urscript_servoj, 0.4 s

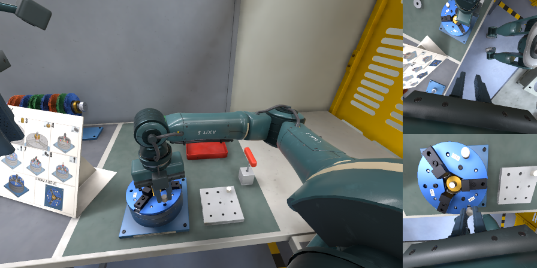R joints 73 44 -74 116 -99 99 90, 398 -158 115, -1 -1 -100, -35 -94 1, 15. L joints 132 17 -99 88 -51 96 -36, 399 31 380, 0 0 -100, -96 27 0, 22. Torso joints 420. Base. Head -37 34. Camera 100 -53 516, 66 -50 -57, -60 -80 0
servoj([1.2740, 0.7602, -1.2935, 2.0240, -1.7306, 1.7342, 1.5793]) # right
rq_move(221) # right
servoj([2.3017, 0.3034, -1.7323, 1.5286, -0.8839, 1.6745, -0.6370]) # left
rq_move(204) # left
set_torso([0.420])
set_base([0.000, 0.000, 0.0000])
set_head([-0.6478, 0.6019])

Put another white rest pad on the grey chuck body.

servoj([1.2649, 0.7637, -1.2965, 2.0235, -1.7425, 1.7191, 1.5740]) # right
rq_move(255) # right
set_base([0.000, 0.000, 0.0002])
